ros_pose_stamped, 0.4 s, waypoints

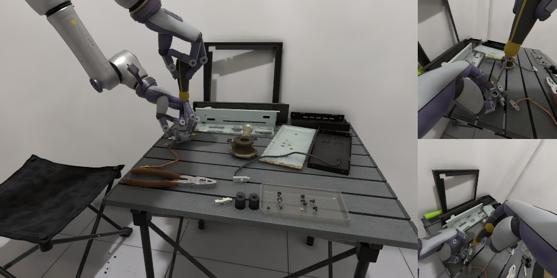R 585 18 196, 19 20 -96, 84 -54 5, 14, tips 13 36 136, 24 69 138, 6 64 137, -11 28 71. L 602 62 23, -30 -55 -78, -88 48 0, 31, tips 16 -29 136, 24 -73 137, 6 -78 137, -11 -28 70. Camera 145 -487 320, 66 63 -40, 69 -72 -1
right_pose: {position: {x: 0.5849, y: 0.0182, z: 0.1957}, orientation: {x: -0.869, y: -0.475, z: -0.132, w: 0.042}}
right_gripper: {position: 0.0141}
right_thumb: {thumb_x: 0.0126, thumb_y: 0.0362, thumb_z: 0.1361}
right_index: {index_x: 0.0240, index_y: 0.0693, index_z: 0.1383}
right_middle: {middle_x: 0.0055, middle_y: 0.0644, middle_z: 0.1373}
right_ring: {ring_x: -0.0110, ring_y: 0.0276, ring_z: 0.0707}
left_pose: {position: {x: 0.6018, y: 0.0623, z: 0.0231}, orientation: {x: 0.482, y: -0.811, z: 0.168, w: 0.285}}
left_gripper: {position: 0.0305}
left_thumb: {thumb_x: 0.0161, thumb_y: -0.0288, thumb_z: 0.1362}
left_index: {index_x: 0.0245, index_y: -0.0732, index_z: 0.1367}
left_middle: {middle_x: 0.0055, middle_y: -0.0784, middle_z: 0.1371}
left_ring: {ring_x: -0.0110, ring_y: -0.0280, ring_z: 0.0704}

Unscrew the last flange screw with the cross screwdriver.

right_pose: {position: {x: 0.5834, y: 0.0189, z: 0.1960}, orientation: {x: -0.989, y: -0.067, z: -0.129, w: 0.028}}
right_gripper: {position: 0.0000}
right_thumb: {thumb_x: 0.0165, thumb_y: 0.0592, thumb_z: 0.1280}
right_index: {index_x: 0.0231, index_y: 0.0487, index_z: 0.1304}
right_middle: {middle_x: 0.0055, middle_y: 0.0600, middle_z: 0.1353}
right_ring: {ring_x: -0.0109, ring_y: 0.0280, ring_z: 0.0711}
left_pose: {position: {x: 0.5998, y: 0.0612, z: 0.0180}, orientation: {x: 0.482, y: -0.812, z: 0.166, w: 0.285}}
left_gripper: {position: 0.0152}
left_thumb: {thumb_x: 0.0130, thumb_y: -0.0498, thumb_z: 0.1302}
left_index: {index_x: 0.0255, index_y: -0.0682, index_z: 0.1357}
left_middle: {middle_x: 0.0045, middle_y: -0.0615, middle_z: 0.1303}
left_ring: {ring_x: -0.0110, ring_y: -0.0285, ring_z: 0.0706}
